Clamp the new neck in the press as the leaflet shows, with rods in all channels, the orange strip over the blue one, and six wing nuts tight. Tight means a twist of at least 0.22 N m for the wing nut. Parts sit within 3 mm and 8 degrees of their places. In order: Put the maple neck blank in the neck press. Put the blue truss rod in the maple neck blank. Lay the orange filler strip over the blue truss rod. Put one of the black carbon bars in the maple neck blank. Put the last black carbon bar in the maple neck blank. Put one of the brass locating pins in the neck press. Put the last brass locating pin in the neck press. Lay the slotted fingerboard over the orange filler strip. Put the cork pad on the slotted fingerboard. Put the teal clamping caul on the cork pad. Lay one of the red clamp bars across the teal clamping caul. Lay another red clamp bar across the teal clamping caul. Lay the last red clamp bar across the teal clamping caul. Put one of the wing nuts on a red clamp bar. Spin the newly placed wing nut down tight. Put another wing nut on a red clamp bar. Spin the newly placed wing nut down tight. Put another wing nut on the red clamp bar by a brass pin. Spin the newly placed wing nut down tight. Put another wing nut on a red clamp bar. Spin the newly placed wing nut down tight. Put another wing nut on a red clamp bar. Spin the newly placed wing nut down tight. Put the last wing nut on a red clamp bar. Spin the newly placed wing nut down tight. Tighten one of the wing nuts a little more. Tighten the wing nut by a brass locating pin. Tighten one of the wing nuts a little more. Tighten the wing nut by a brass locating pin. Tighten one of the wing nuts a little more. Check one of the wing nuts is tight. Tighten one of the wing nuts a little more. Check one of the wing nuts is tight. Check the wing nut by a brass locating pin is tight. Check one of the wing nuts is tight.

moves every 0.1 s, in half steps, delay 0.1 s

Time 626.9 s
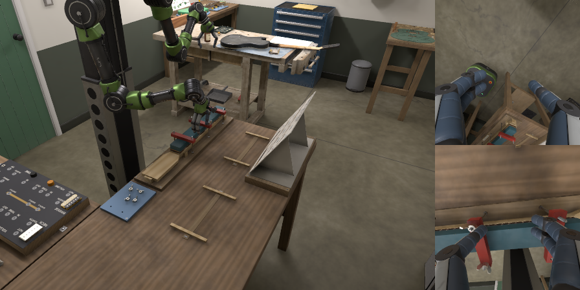C535 R488700581501600500451500413074t500456646i512548646m488548646e393657566 L489658769500600500600500502072t500545645i512457646m488456646e446649701

R490500518t500495500
R493500521t500493499
R497500520t500492499
R499500520t500491499
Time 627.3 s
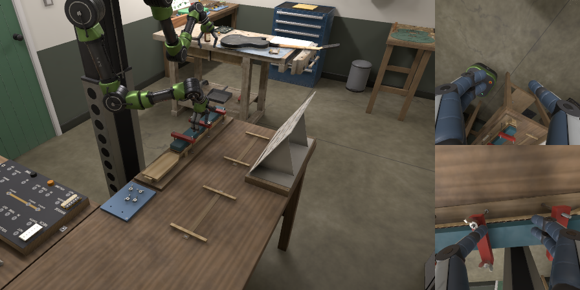C535 R487700583501600499451500413074t500457646i512548646m488548646e393657567 L489658768500600500600500502072t500545645i512457646m488456646e446649701

R504500519t500488500
R506500520t500486500
R510502519t500483500
R512502517t500480499
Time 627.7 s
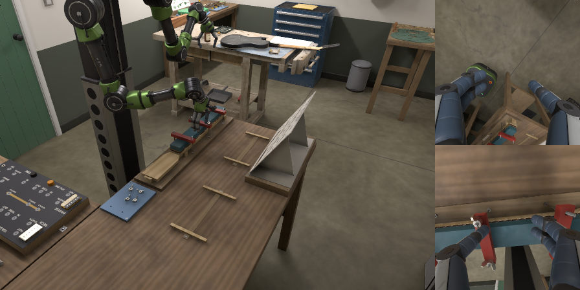C535 R488700584500600500451500413070t500461645i512548646m488548646e394657567 L489658768500600501600500502072t500545645i512457646m488456646e446649701

R500500502500500500500t500478499
Rt500475498
Rt500473498
Rt500474497
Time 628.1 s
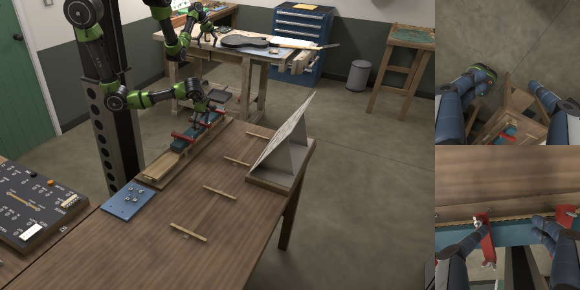C535 R488700584500600500451500413072t500459645i512548646m488548646e394657567 L489658768500600501600500502072t500545645i512457646m488456646e446649701

Rt500473497
Rt500472496
Rt500472496
R503500507t500471496
